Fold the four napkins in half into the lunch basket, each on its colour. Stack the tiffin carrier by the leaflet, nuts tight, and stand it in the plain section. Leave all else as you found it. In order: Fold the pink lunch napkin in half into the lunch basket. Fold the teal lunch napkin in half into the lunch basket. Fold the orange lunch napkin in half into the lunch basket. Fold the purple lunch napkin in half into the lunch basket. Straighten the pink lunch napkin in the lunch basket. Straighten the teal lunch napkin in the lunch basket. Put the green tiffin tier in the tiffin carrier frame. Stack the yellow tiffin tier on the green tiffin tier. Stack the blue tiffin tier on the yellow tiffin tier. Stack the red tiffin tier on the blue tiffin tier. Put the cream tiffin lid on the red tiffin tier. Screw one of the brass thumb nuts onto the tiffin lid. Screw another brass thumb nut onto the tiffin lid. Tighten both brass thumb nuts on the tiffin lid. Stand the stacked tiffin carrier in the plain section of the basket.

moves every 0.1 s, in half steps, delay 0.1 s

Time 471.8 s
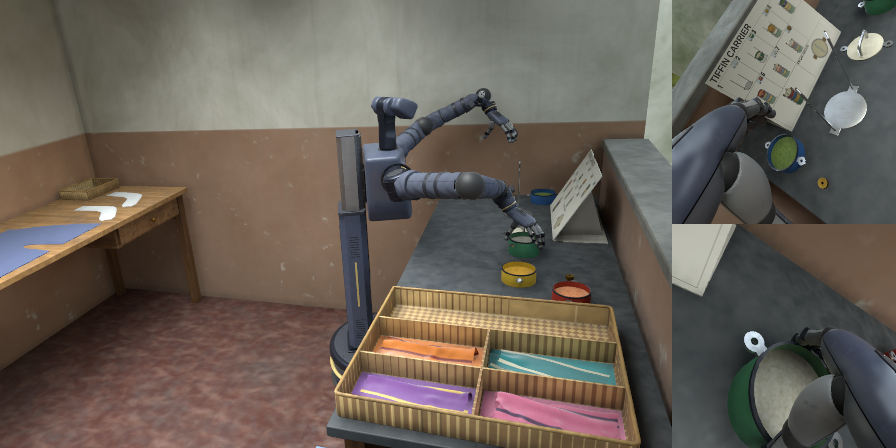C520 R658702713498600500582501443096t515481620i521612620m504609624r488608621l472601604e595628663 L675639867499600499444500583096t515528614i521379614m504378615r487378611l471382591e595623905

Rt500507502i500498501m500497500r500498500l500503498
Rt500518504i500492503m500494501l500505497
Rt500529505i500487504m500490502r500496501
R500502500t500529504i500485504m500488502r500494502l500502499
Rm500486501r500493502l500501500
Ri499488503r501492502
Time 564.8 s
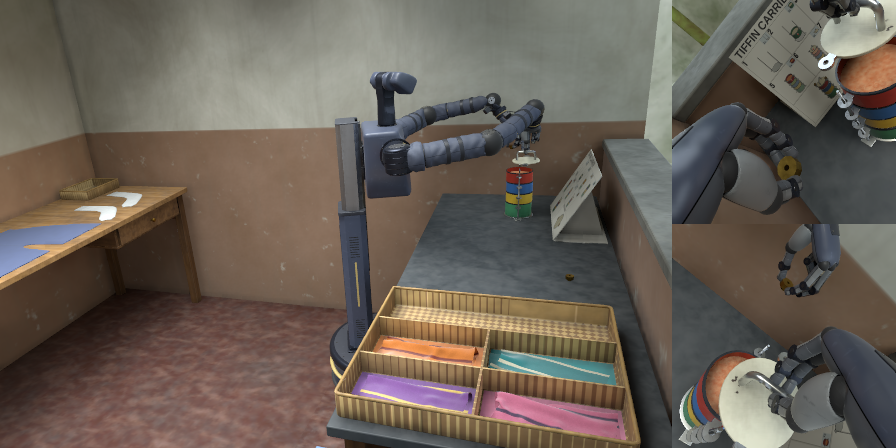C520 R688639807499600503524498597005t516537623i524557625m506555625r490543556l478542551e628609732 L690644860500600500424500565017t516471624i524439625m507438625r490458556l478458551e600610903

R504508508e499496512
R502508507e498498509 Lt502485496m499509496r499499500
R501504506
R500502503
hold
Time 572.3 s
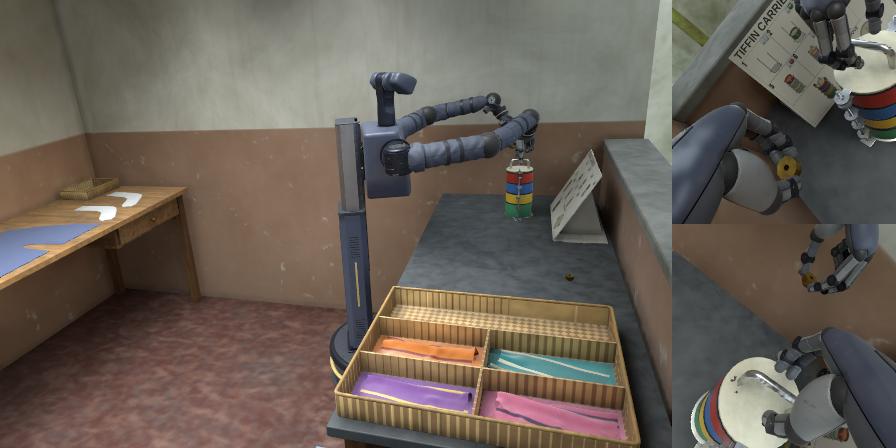C520 R684650813495600500524501597042t515518625i524575625m506575625r490540566l478539559e628613733 L690644860499600500424500565017t515470624i524440625m506438625r490457556l478458551e600610903

R500476500 Lt503482494i498510496
R498470499e498476503
R496468495
R492458477499506494500
R488452456500514493500 Lt501485496i498508497m500507497
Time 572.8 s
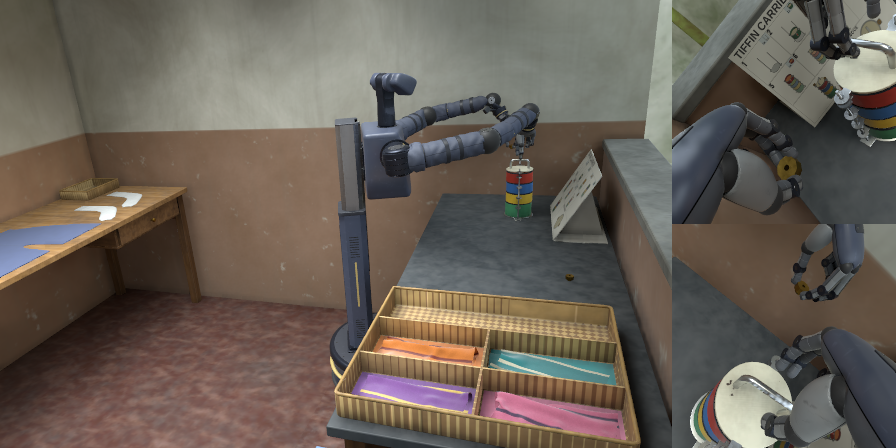C520 R684643812496600500525501597047t515516624i524578625m506578625r490540566l478539559e627609734 L689644860499600500424500565017t516471624i524440625m506438625r490457556l478458551e600611903

R484468438499524494500
R480490430498530499500
R481502428500530500500
R485500431502530501500e480484417
R486500432499532502500
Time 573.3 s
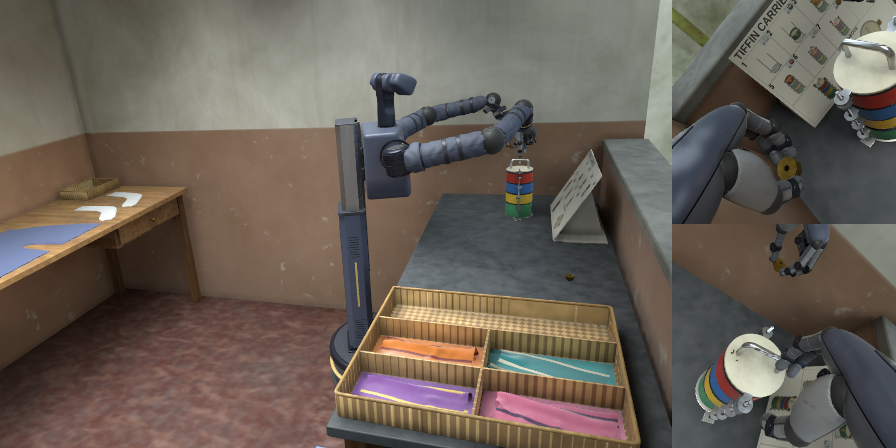C520 R680638795500600500547500588047t515516624i524578625m506578625r490540566l478539559e625604712 L690644859499600500424500565017t516471624i523440625m506438625r490457556l478458551e600611903

R485500434499532502500
R484500435500530500500
R485504434500530500500
R487512430499528502500
R488522426499524502500e469500442
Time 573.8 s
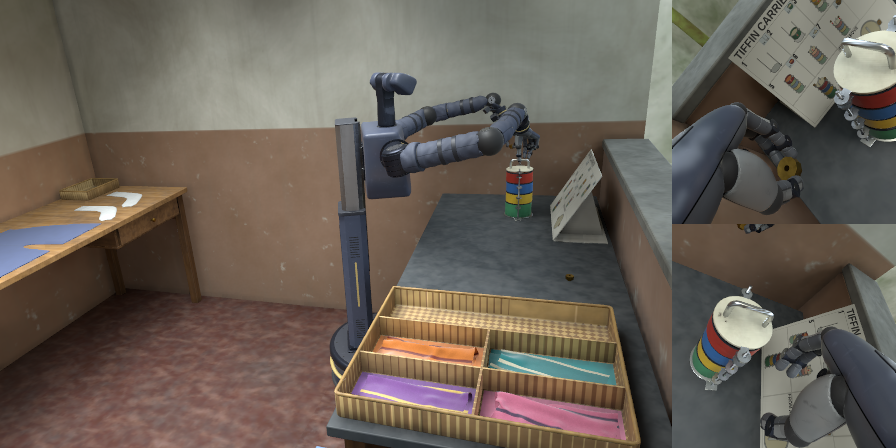C520 R676638777500600500571500571047t515516624i524578625m506578625r490540566l478539559e618600693 L689644859499600500424500565017t516471624i523440625m506438625r490457556l478458551e600610903

R489526424499522502500e466502442
R492526424500524500500e467506445
R492526424500524500500e466510449 Lt500484496i499507498
R492526424499522502500
R491528426499522502500
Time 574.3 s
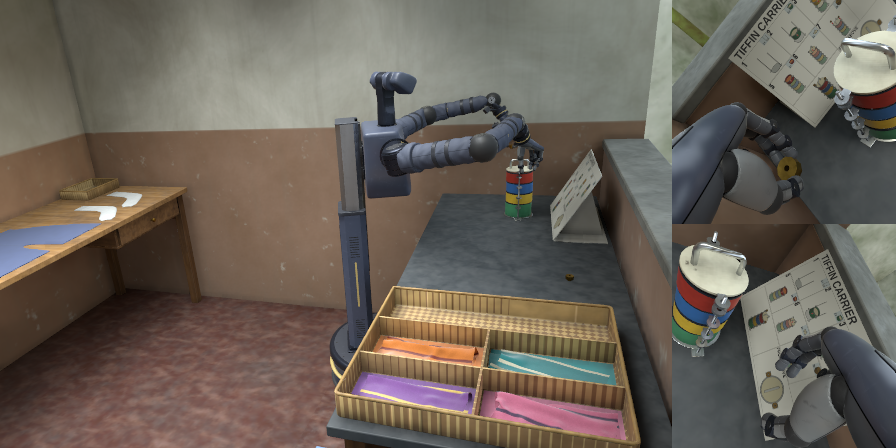C520 R673646757499600501584500554047t515516624i524578625m506578625r490540566l478539559e609602678 L689644859499600500424500565017t516471624i523439625m506438625r490457556l478458551e600610903

R491528428498524499500
R491526426498524499500
R492524424499522502500
R492522424499522502500e459508464
R492522424500522500500e458506466
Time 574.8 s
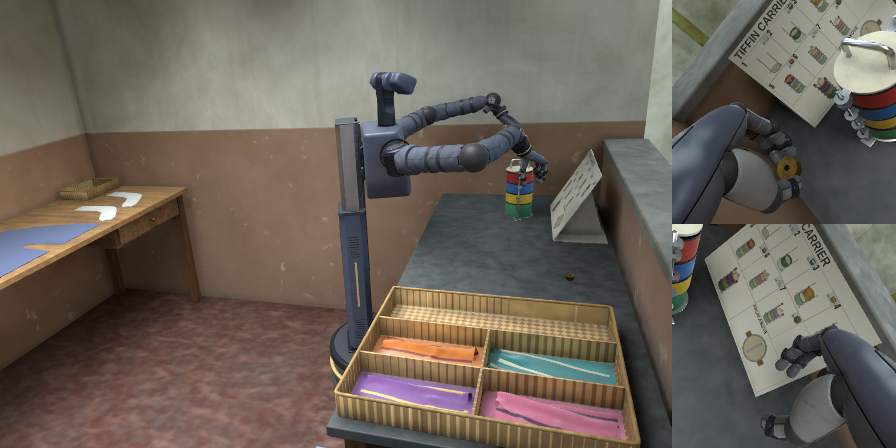C520 R671653736499600500594501534047t515516625i524578625m506578625r490540566l478539559e599606666 L689644859499600500424500565017t516471624i524439625m506438625r490457556l478458551e600610903

R498524426500518500500
R503528427500514500500
R503532427499514502500
R501532426497512500500
R498532426498512499500
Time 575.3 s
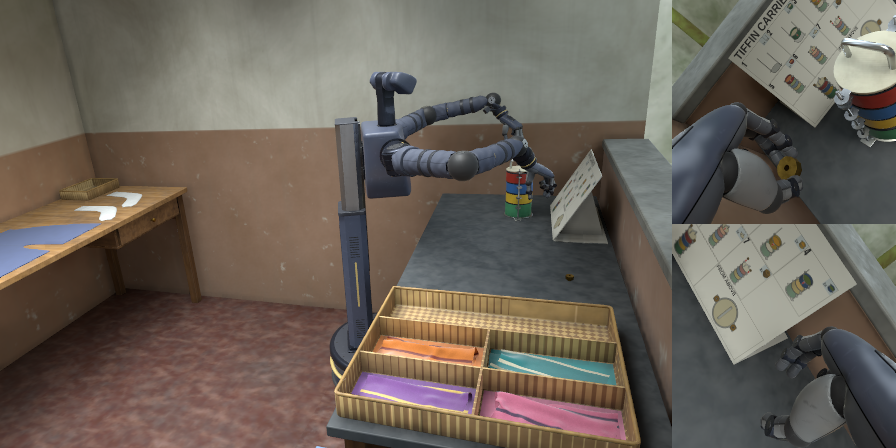C520 R671660716499600500598501519047t515516624i524578625m506578625r490540566l478539559e588610658 L690644859499600500424500565017t516471624i524439625m506438625r490457556l478458551e600610903

R498532426500512500500
R501532426500512500500
R504530425500512500500
R504532428500514500500e476506489
R503532430500512500500
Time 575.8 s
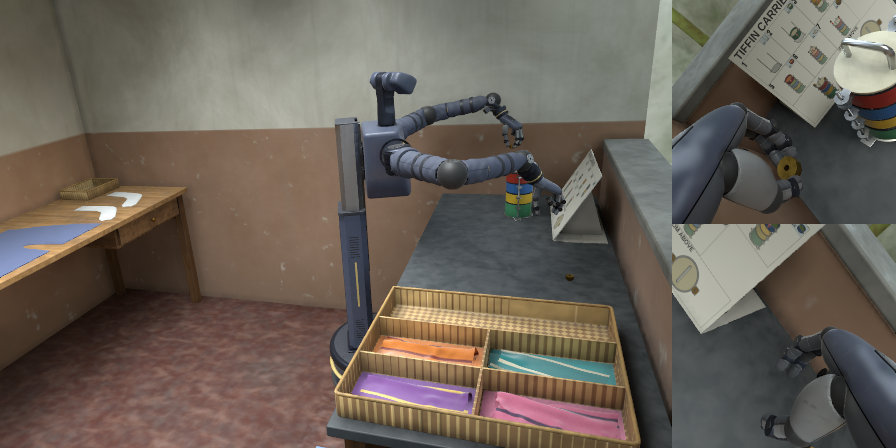C520 R671669696499600500600501508047t515516624i524578625m506578625r490540566l478539559e579615653 L689644859499600500424500565017t516471624i524439625m506438625r490457556l478458551e600610903

R501530426498512499500
R501530423498512499500
R502530424500512500500
R504532428500512500500 Lt499485495i498508497
R504532428500514500500
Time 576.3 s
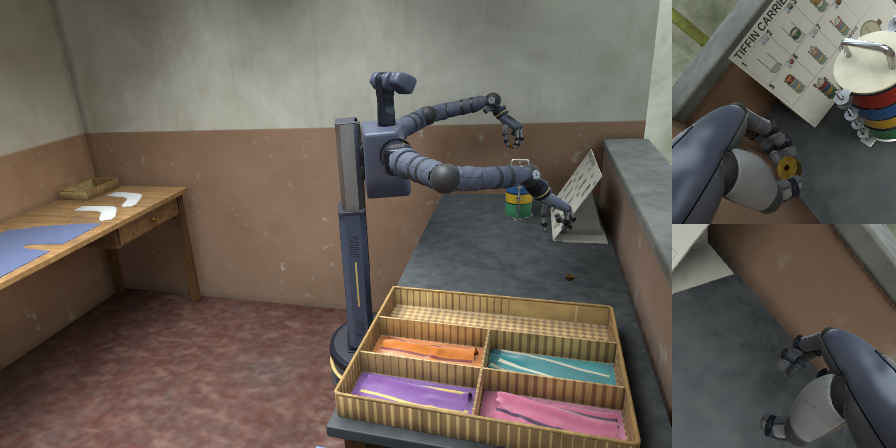C520 R672677676499600500600501497047t515516624i524578625m506578625r490540566l478539559e573617650 L689644859499600500424500565017t516471624i524439625m506438625r490457556l478458551e600610903

R504534425500512500500
R504544425498510499500
R503554430498508499500
R505556434500508500500e510508503
R504552438500508500500e514506505 Lt502484496i499507498m500507498
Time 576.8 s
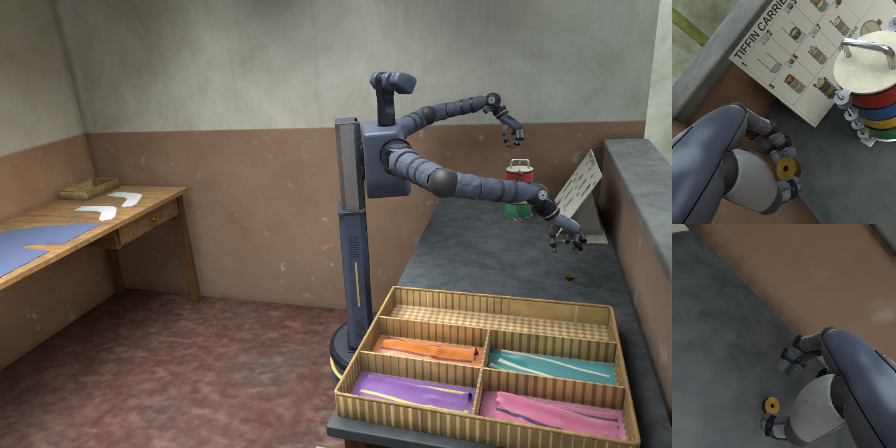C520 R673689657499600500599501487047t515516624i524578625m506578625r490540566l478539559e572620650 L689644859499600500424500565017t514471624i523440625m506438625r490457556l478458551e600610903

R505532461
hold
hold
hold
hold
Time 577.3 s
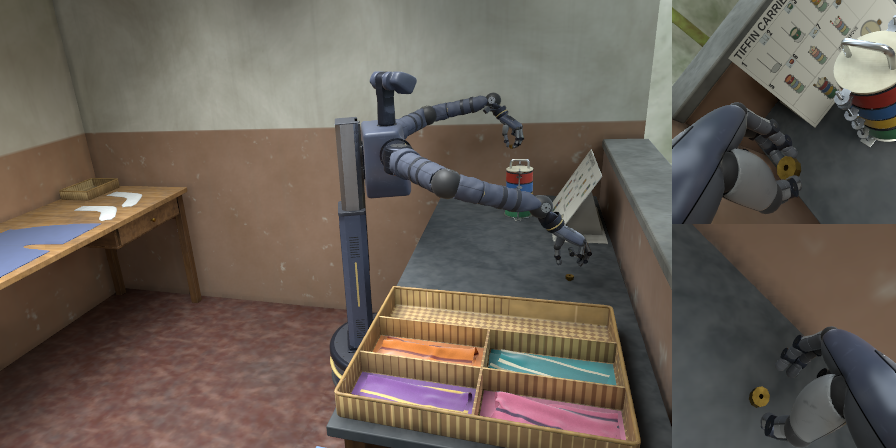C520 R674695650499600500599501484047t515516624i524578625m506578625r490540566l478539559e574621651 L689644859499600500424500565017t515470624i523439625m506437626r490457556l478458551e600610903

hold
hold
R500500500
hold
Lt502485495m500509496
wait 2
R501514498500498500500
R501526498
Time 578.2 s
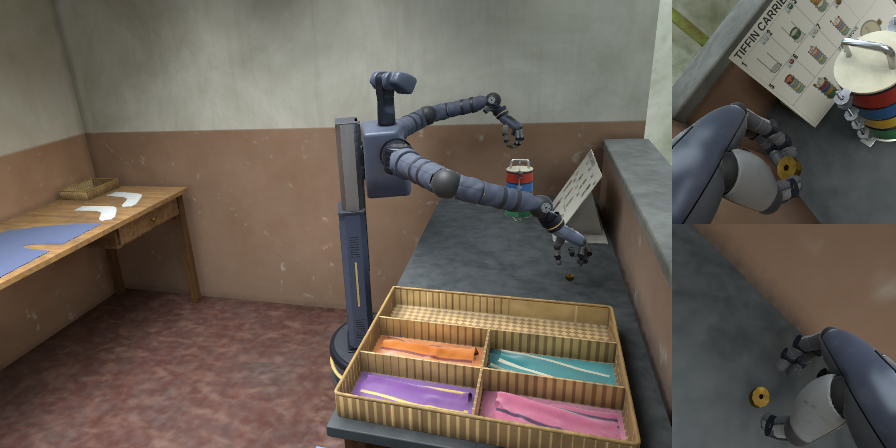C520 R674695650499600500599501484047t515516624i524578625m506578625r490540566l478539559e574621651 L690644859499600500424500565017t515470624i523439625m506438625r490457556l478458551e600610903

R501532498500496497500
R503530500500496497500
R498530499
R498528499
R498528499
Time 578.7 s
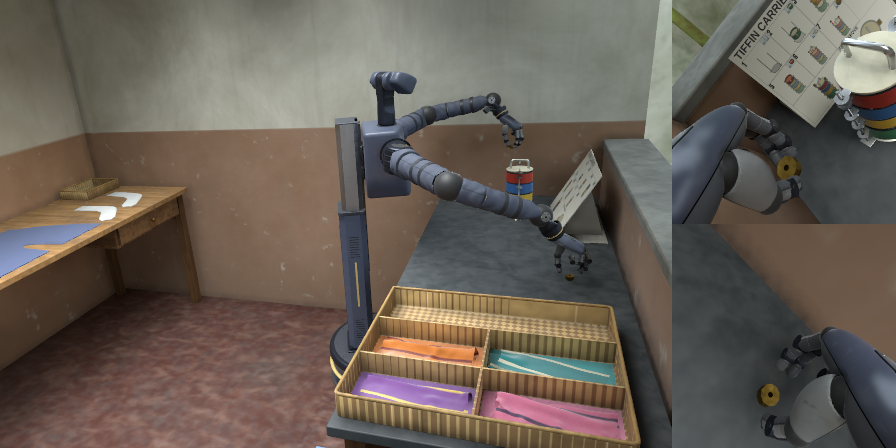C520 R674703650500600500599500487047t515516624i524578625m506578625r490540566l478539559e576624651 L690644859499600500424500565017t515470624i523439625m506438625r490457556l478458551e600610903

R500526500
R500516500
R500506500
R498500499
hold
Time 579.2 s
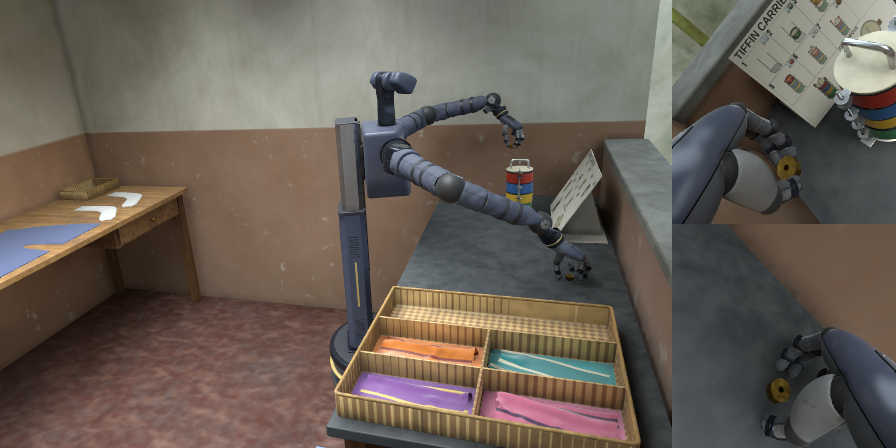C520 R674708650500600500599500487047t515516624i524578625m506578625r490540566l478539559e578625652 L690644859499600500424500565017t515470624i523439625m506438625r490457556l478458551e600610903

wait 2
Rt500506500i500495500m500495500
hold
Rt500506500i500495500m500495500
Rt500505500i500495500m500495500
Rt500504500i500495500m500495500
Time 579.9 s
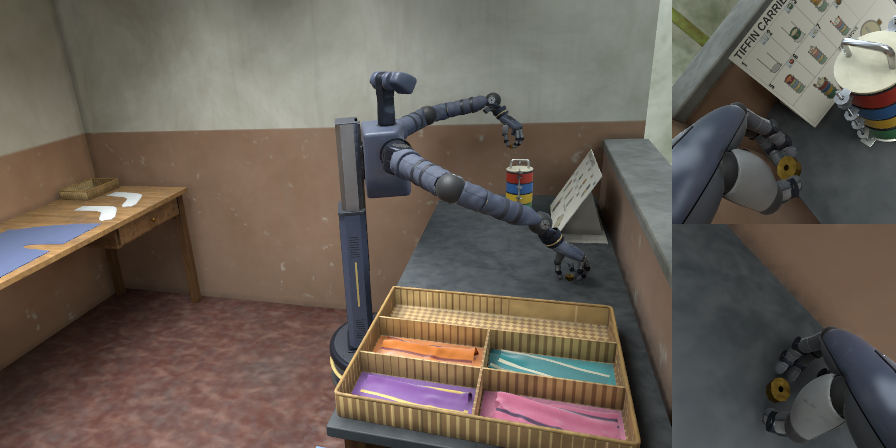C520 R674708649500600500599500487037t515521625i524573625m506574625r490540566l478539559e578625652 L689644859499600500424500565017t515470624i523439625m506438625r490457556l478458551e600610903

Rt500504500i500495500m500495500
Rt500504500i500495500m500495500
Rt500505500i500495500m500495500
Rt500505500i500495500m500495500 Lt502485496
Rt500505500i500495500m500495500
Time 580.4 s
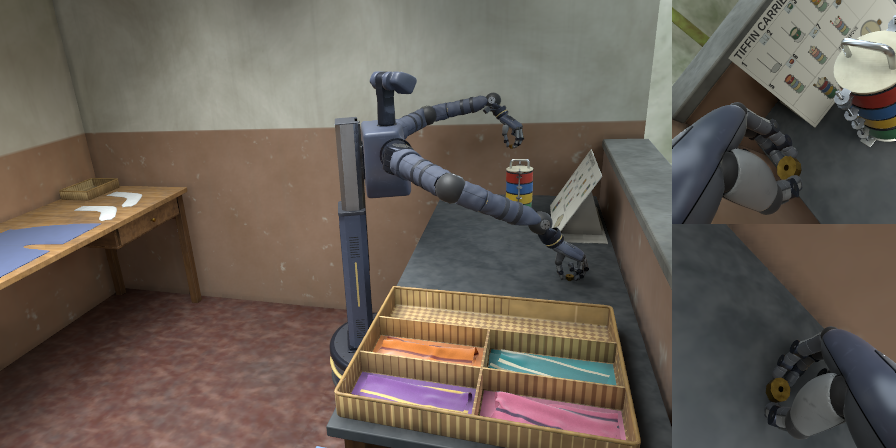C520 R674708649500600500599500487024t515527625i524566625m506566625r490540566l478539559e578625652 L689644859499600500424500565017t515470624i523439625m506438625r490457556l478458551e600610903

Rt500500499i500499500m500497500
Rt501508497i499496498m500496498r500500499
Rt502517494i499492497m500493496r500500497l501500498
Ri499493498
Rt501516496r500500497l501500497
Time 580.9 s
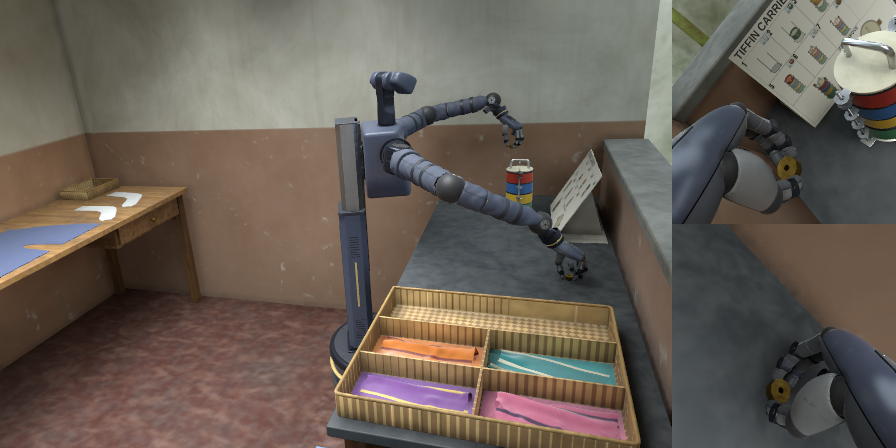C520 R674708649500600500599500487018t515530624i524563625m506563625r490540565l479539559e578625652 L690644859499600500424500565017t516471624i523439625m506438625r490457556l478458551e600610903

Rt501515496r500500497
Rt501514496i498492497l500500498
Rr500500497l500500498
hold
R500494500i499492498r500501497l500501498
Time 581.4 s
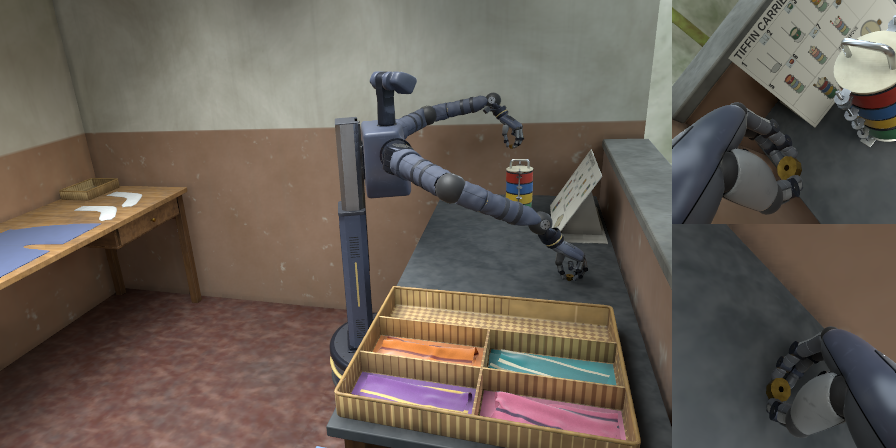C520 R674708649500600500599500487017t515531624i524563625m506563625r490540561l479540555e578625652 L690644859499600500424500565017t516471624i523439625m506438625r490457556l478458551e600610903

R500486500
R500472500r500501498l500501498
R502460501
R502452501r499501498l500501498
R499450502
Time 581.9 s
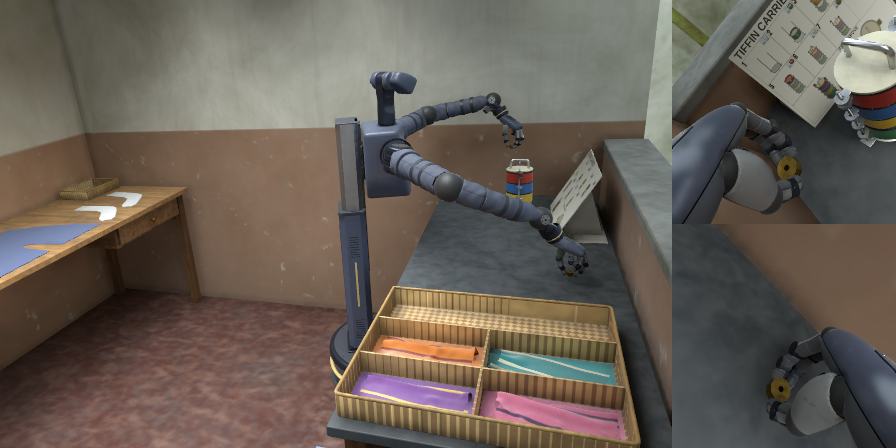C520 R674703649500600500599500487017t515531624i524563625m506563625r490541557l479541552e576624651 L690644859499600500424500565017t516471624i523439625m506438625r490457556l478458551e600610903

R497456518500498500500 L500498497500496500500
R493464545500496500500r500502499 L499498494500488500500
R489470564500494500500e489486494 L499496492500482500500
R487470570502494501500t502515495i498491497m500493497r500501500e492484497 L499496492500480500500
R489470572502494501500t502517495i498490497m500492497 L500496490500480500500
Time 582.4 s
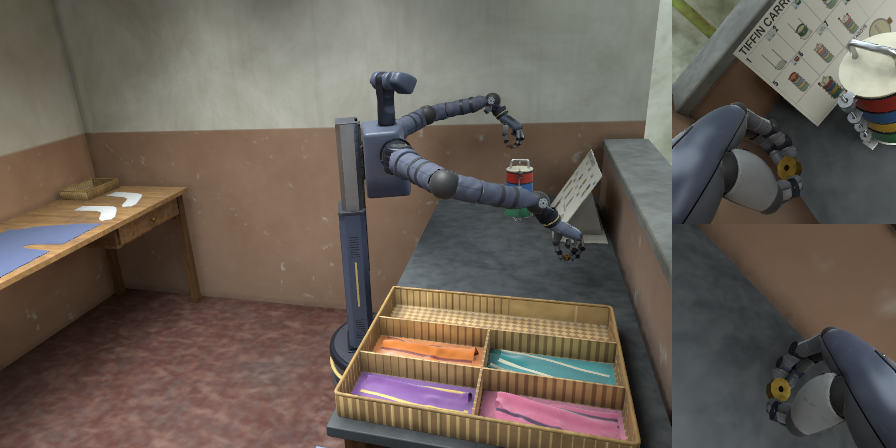C520 R673692658500600500599500489017t515531624i524563625m506563625r490543556l478542551e572621650 L689643858499600500419499559017t516471624i523439625m506438625r490457556l478458551e599609904

R490472570500494500500t502519493i498489496m499491496 L500498490501482498500
R489474572499494502500t502520493m499490496 L500496487501482498500
R486472572500494503500 L500496487500480500500
R486472572502494501500 L500496487500480500500
R489472572500494500500 L500496490500482500500
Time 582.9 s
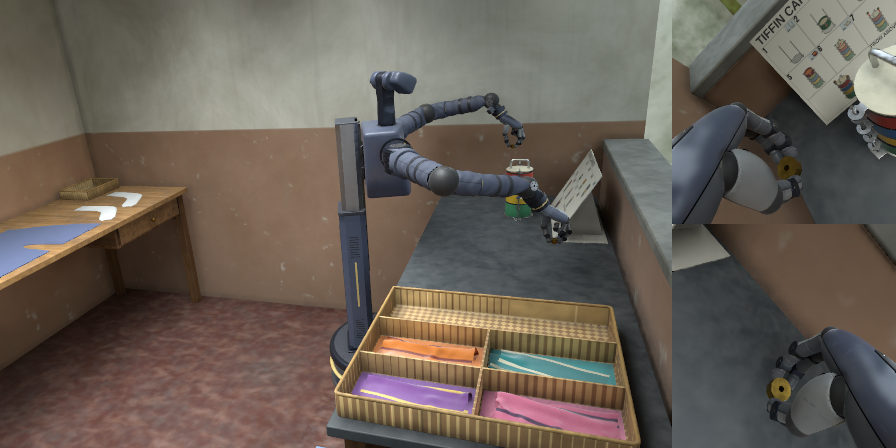C520 R669684677499600500600501495016t515531624i525563625m505562624r490543556l478542551e572619650 L690643855500600500410500543017t516471624i523439625m506438625r490457556l478458551e599607904

R489472572500494500500 L500496490500482500500
R489470572502494501500e518488506 L500496490500480500500e500496497
R486472575502492501500e520486507 L501496488500478500500e505488494
R483480580501490498500e520494507 L500498487500476500500
R479488584501490496500e523496510 L500496487500476500500
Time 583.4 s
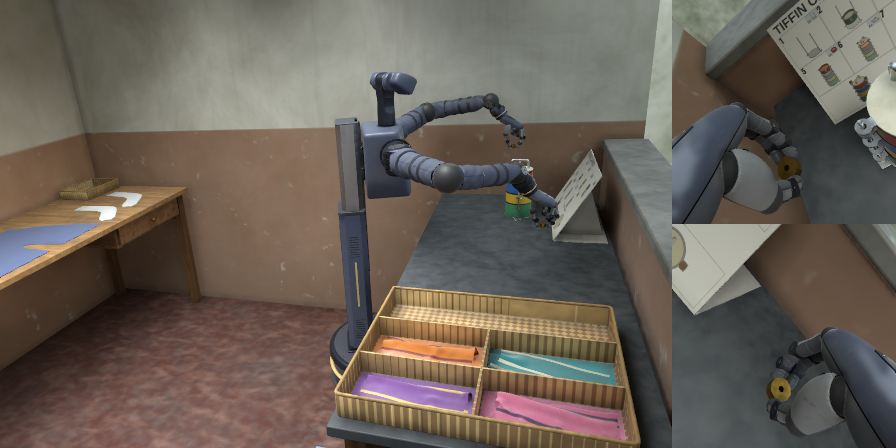C520 R666677696499600500600501501016t515531624i525563625m505562624r490543556l478542551e576616651 L690642852499600500403500526017t516471624i523439625m506438625r490457556l478458551e600605903

R481492586501490496500e529496514 L498500486502474501500
R482488587501488496500 L500500487500474500500t500485495m500508497e510490487
R482486587502490497500 L500500487500474500500
R483484590501490496500 L498496486500474500500t500483495i499509497m500509497
R479488587501490496500 L498500486502474501500t500485496i499508498m500508497
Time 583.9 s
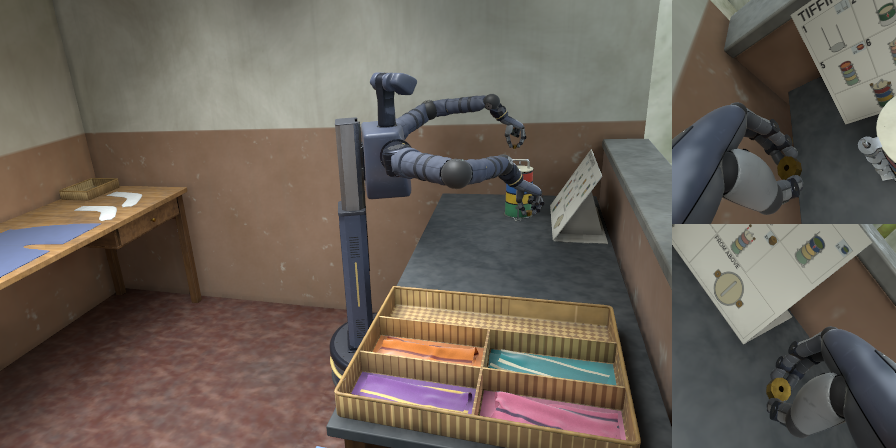C520 R661673720503600501599497510016t515531624i525563625m505562624r490543556l478542551e584614655 L690641849500600499400500502017t516471624i523439625m506438625r490457556l478458551e602602900

R479488587501488496500 L500498487502474501500
R478488589502488497500 L498498486500474500500
R478488586502490497500 L498498486501474498500
R479486584502490494500i497488496 L498498486501474498500
R481488586502490494500 L498498486500474500500
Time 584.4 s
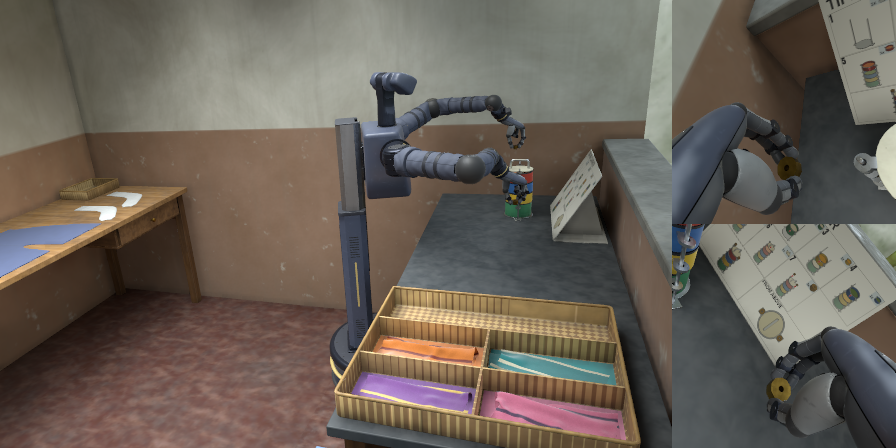C520 R656670743507600502598493520016t515531624i525563625m505562624r490543556l478542551e596614663 L689641845500600500403500478017t515471624i524440626m507438626r490457556l478458551e606600895

R481490586501490496500e554494551 L499498484500474500500
R482490587501488496500e554488558 L501498486502474501500t502485495i498507497
R481488588501488496500e551490561 L500498487502474501500
R484490578501492496500e545496559 L497500488500474500500
R489494557502494497500e530500543 L495500486498472499500
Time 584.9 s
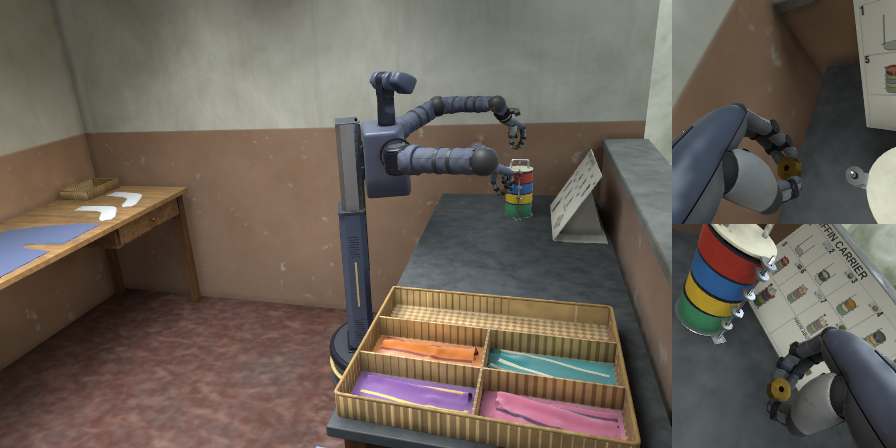C520 R651667767511599504595488530016t515531624i524563625m505562624r490543556l478542551e611612677 L689641842499600500411500455017t515471624i524440625m507438626r490457556l478458551e611598889

R492498544502494497500e522502534 L494502485500470497500e515490474
R493500540502494497500e520504533 L493506482501470498500e516490472
R493500542502496494500e522502534 L493504482501472498500
R492502544501496496500 L494506485501472498500
R492500544502496497500 L494506488500470497500
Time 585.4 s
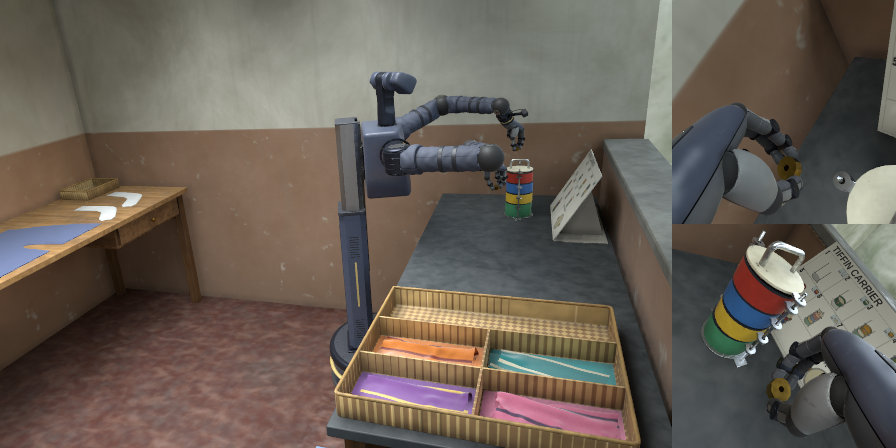C520 R649667780515599506593484534016t515531624i524563625m505562624r490543556l478542551e618613688 L688642837501600500426501432017t515471624i524439625m507438626r490457556l478458551e615596882

R493496542502496497500 L495506486498470499500
R493496542501494496500m501492497 L496504485500470500500
R493498542501494496500 L495504484501470498500
R493500542502496497500 L494504485500470497500e512494467
R493498542502496497500e514498538 L495504486500470497500e508484466
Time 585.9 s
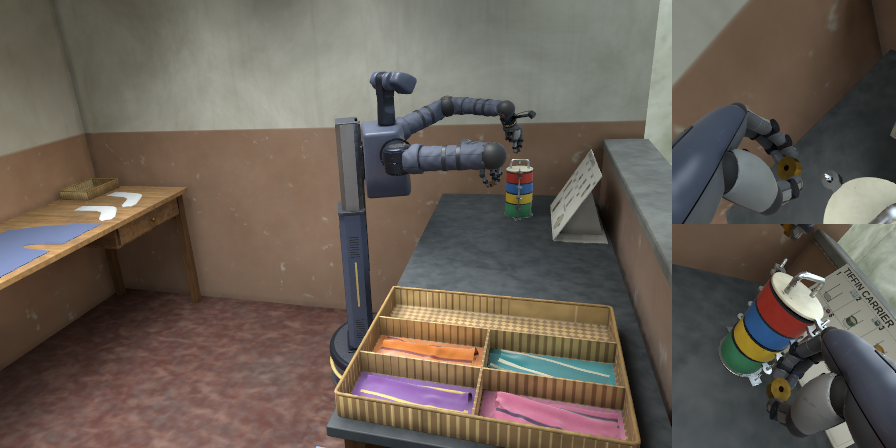C520 R647666792518598508590481538016t515531624i524563625m506562625r490543556l478542551e623614698 L687643834503600500448502414017t515471624i524439625m507438626r490457556l478458551e619596873

R492498547501496496500e513498542 L496506489501478498500e507484470
R496500552502496494500e514502551 L496512492500490500500
R499502557e513506555 L496516495
R500502560502498497500e511506558 L497518498
R499500547502498497500 L498514499500500500500
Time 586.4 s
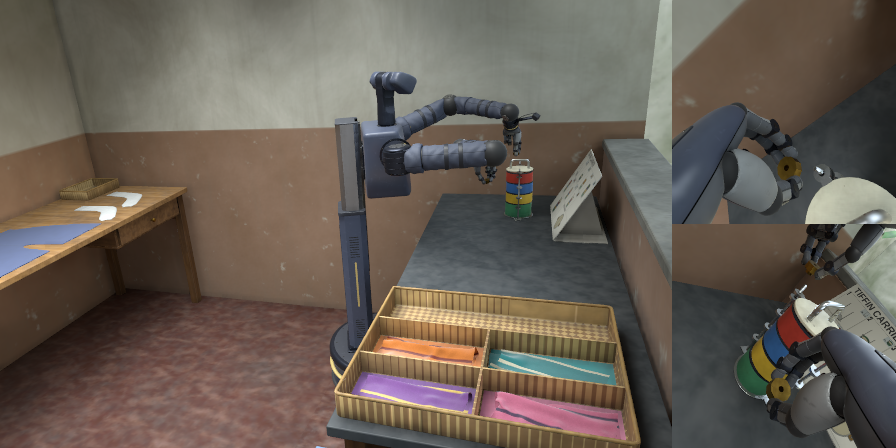C520 R646667805521597510588477541016t515531624i524563625m506562625r490543556l478542551e626615711 L686646831504600501463502407017t515471624i524439625m507438626r490457556l478458551e621595868

R499498522 L498504499
hold
hold
Lt502485496m499509496
hold
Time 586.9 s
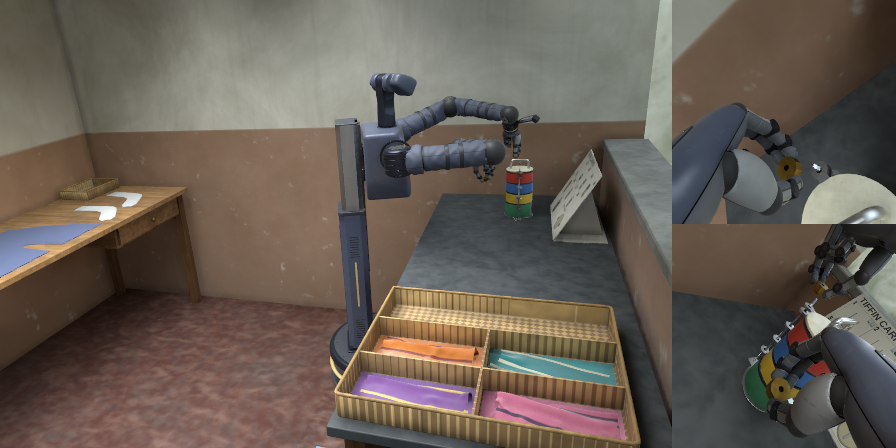C520 R646667811522597511588475541016t515531624i524563625m506562625r490543556l478542551e627615716 L685648831504600501463502407017t515471624i524439625m507438626r490457556l478458551e621596868

hold
R500500500 L499500502
L499500502
hold
hold
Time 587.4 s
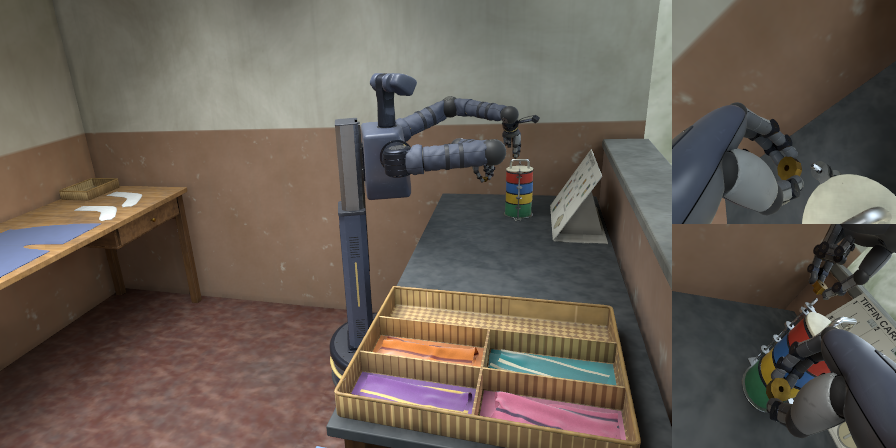C520 R646667812522597511588475541016t515531624i524563625m506562625r490543556l478542551e627615716 L685648831504600501463502407017t516471624i524439625m506438625r490457556l478458551e621596868

L507502498
L515504494500500503500
L518506493502500504500
L518506493
L512504494
L505502496500500500500
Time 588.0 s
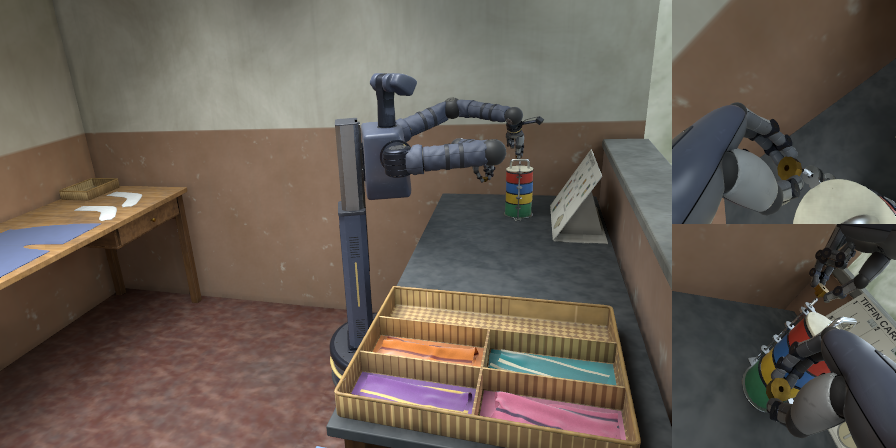C520 R647667812522597511588475541016t515531624i524563625m506562625r490543556l478542551e627615716 L689650830502600502463502407017t516471624i524439625m506438625r490457556l478458551e623598864

L503502500
L503502500
hold
hold
hold
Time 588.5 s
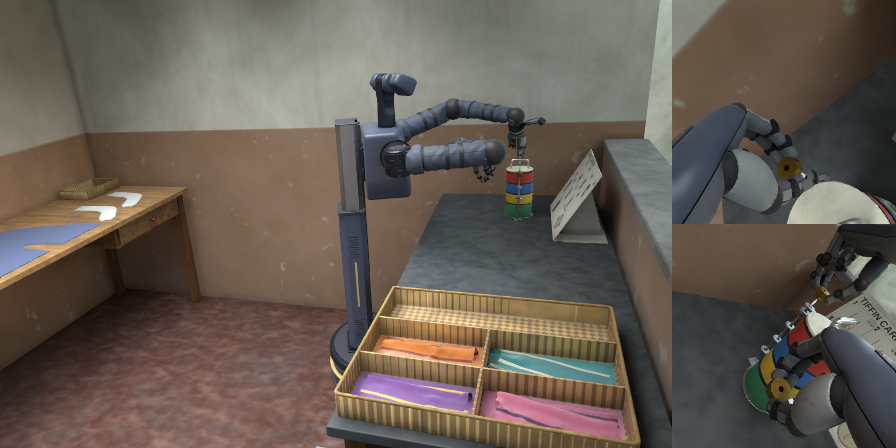C520 R646667812522597511588475541016t515531624i524563625m506562625r490543556l478542551e627615716 L690650830502600502463502407017t516471624i524439625m506438625r490457556l478458551e623598863

hold
hold
Lt500485496m500507497
L498498499
hold
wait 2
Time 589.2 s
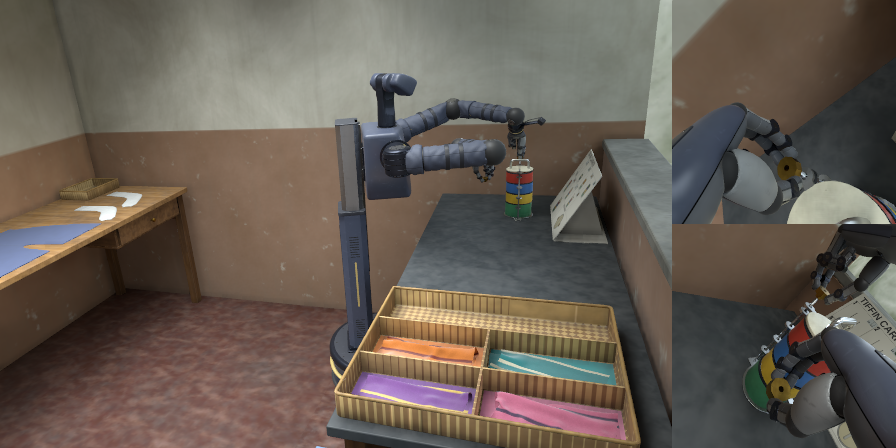C520 R646667812522597511588475541016t515531624i524563625m506562625r490543556l478542551e627615716 L690650829502600502463502407017t516471624i524440625m506438625r490457556l478458551e623598863

L500502500
hold
L500504500
L498504499
L498504499
L500502500
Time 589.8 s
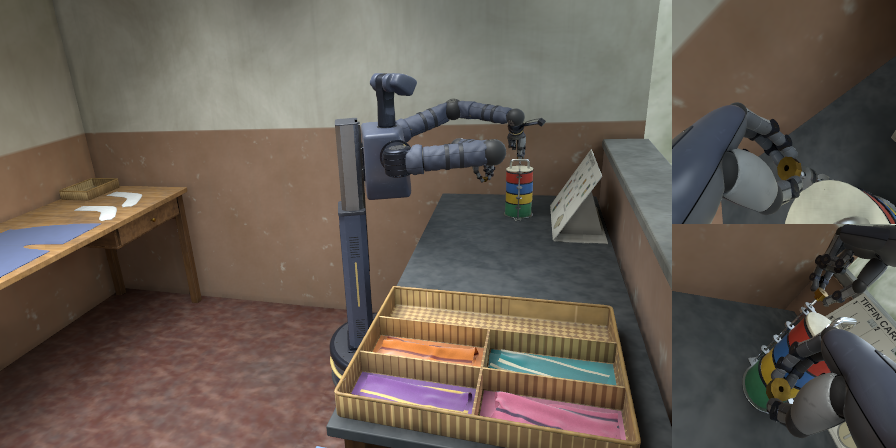C520 R646667812522597511588475541016t515531624i524563625m506562625r490543556l478542551e627615716 L690651829502600502463502407017t516471624i524440625m506438625r490457556l478458551e623599863

L500502500
L500502500
hold
L500500500
hold
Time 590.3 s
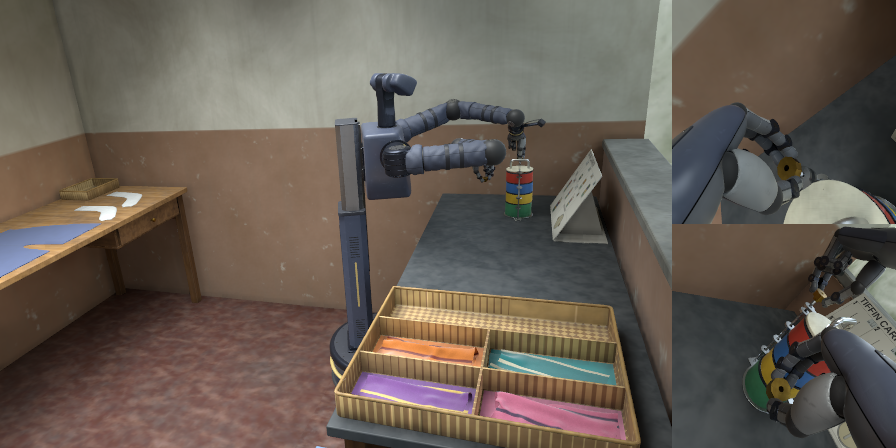C520 R646667812522597511588475541016t515531624i524563625m506562625r490543556l478542551e627615716 L690652829502600502463502407017t516471624i524440625m506438625r490457556l478458551e623599863

hold
L500500500
L500502500
L498502499
L498502499
L500502500
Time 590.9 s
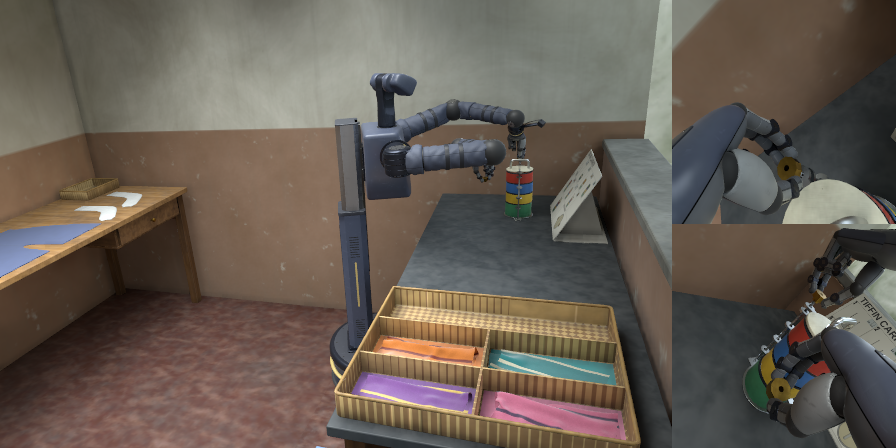C520 R646667812522597511588475541016t515531624i524563625m506562625r490543556l478542551e627615716 L690652829502600502463502407017t516471624i524440625m506438625r490457556l478458551e624599863

L500502500
hold
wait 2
L500500500
L500502500
hold
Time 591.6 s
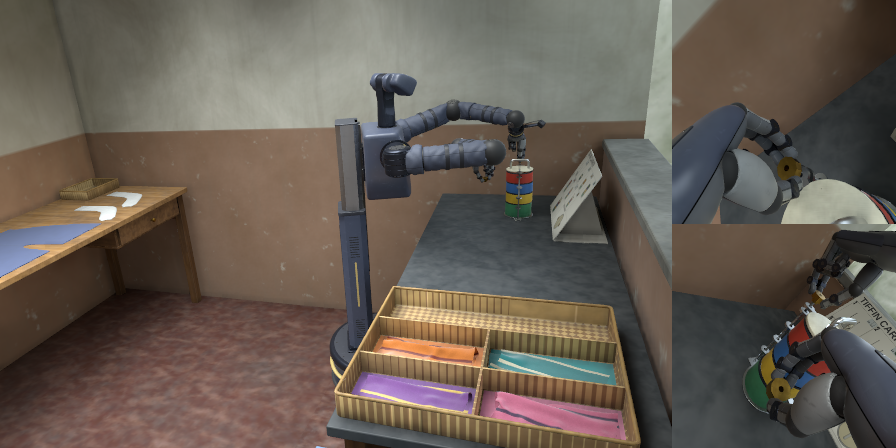C520 R646667812522597511588475541016t515531624i524563625m506562625r490543556l478542551e627615716 L690653829502600502463502407017t516471624i524440625m506438625r490457556l478458551e624600863

L500502500
L500502500
L499502502
L499502502
hold
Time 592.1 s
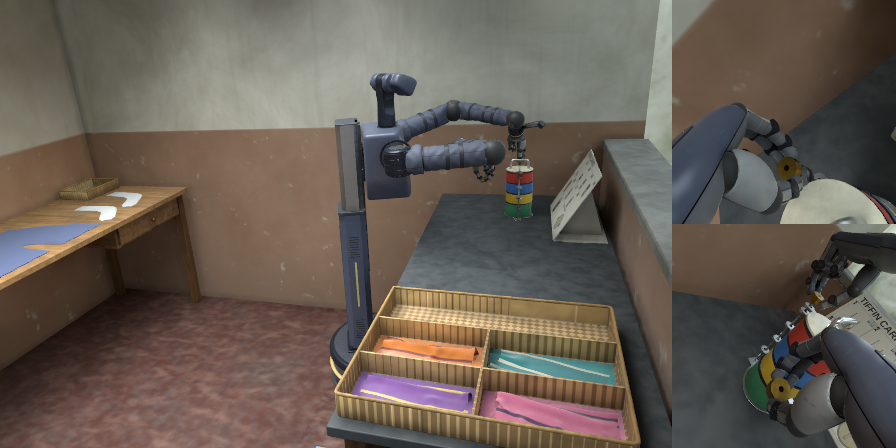C520 R646667812522597511588475541016t515531624i524563625m506562625r490543556l478542551e627615716 L690654829502600502463502407017t516471624i524440625m506438625r490457556l478458551e624600863

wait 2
L500500500
L500502500
hold
L500502500
L500502500
L500502500
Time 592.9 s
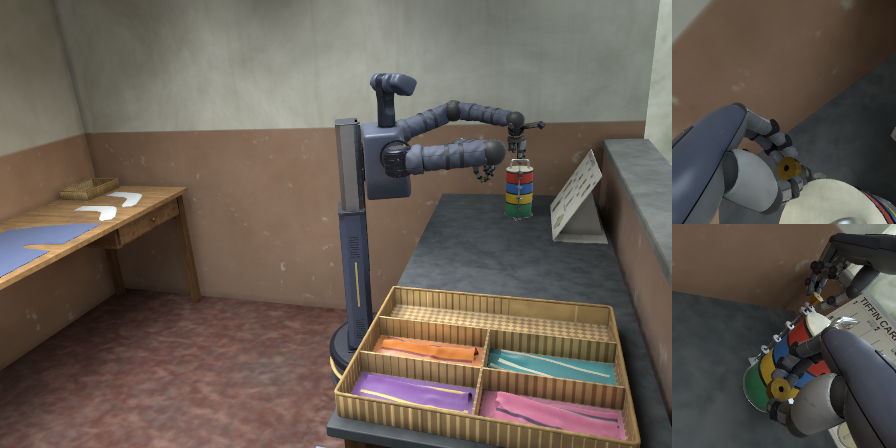C520 R646667812522597511588475541016t515531624i524563625m506562625r490543556l478542551e627615716 L690654829502600502463502407017t516471624i524440625m506438625r490457556l478458551e624600863

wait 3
L500500500
hold
L500502500
Lt500484495i499506498
hold
Lt500483495i499507498
Lm500508497
Lt500482495i499508498
L500502500500502500500t501479493i498509497m500510496
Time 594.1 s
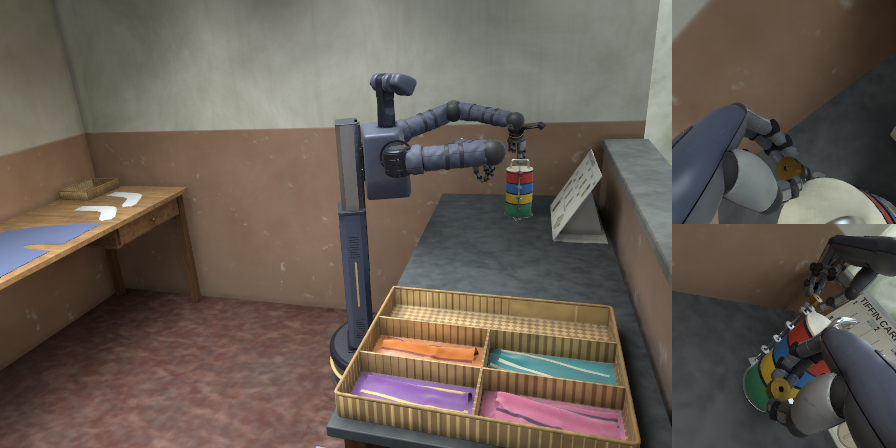C520 R646667812522597511588475541016t515531624i524563625m506562625r490543556l478542551e627615716 L690655829502600502463502407017t515471624i524440625m506438625r490457556l478458551e624601863

L500502500500516500500t501478493i498510497
L502502501500530500500
L500502503500536500500
L502502501500536500500e486492532
L502502501500536500500e486492532
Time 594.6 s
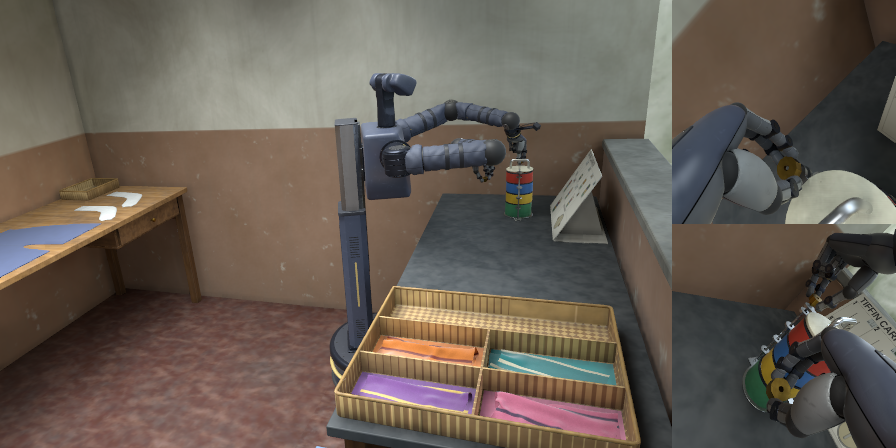C520 R646667812522597511588475541016t515531624i524563625m506562625r490543556l478542551e627615716 L690655829503600501444502417016t515471624i524440625m506438625r490457556l478458551e622600868

L502502501500538500500e485496534
L502502501500538500500
L503502502500536500500
L503502502500536500500
L502502501500536500500
